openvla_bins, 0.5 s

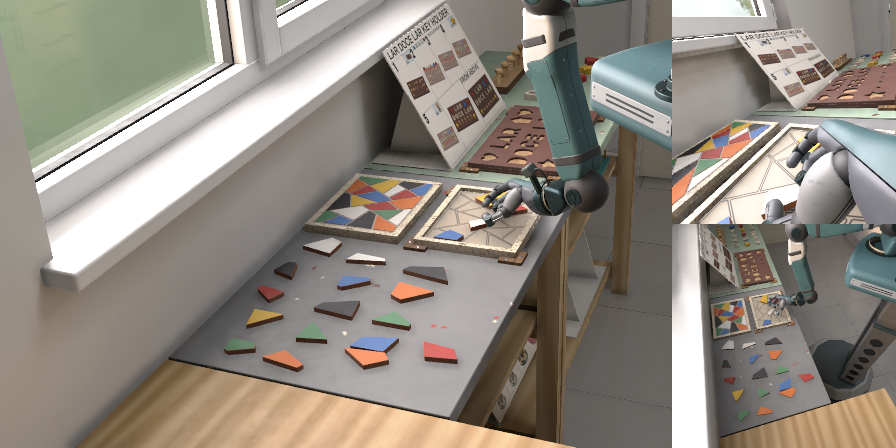R 278 -20 1870, -80 48 37, 14 -45 88, 26, tips 16 18 106, 16 76 108, 6 44 74. Base. Camera 866, -8 -89 -44

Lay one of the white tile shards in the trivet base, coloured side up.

128 124 126 123 130 60 70 128 128 128 128 128 128 128 128 128 128 128 128
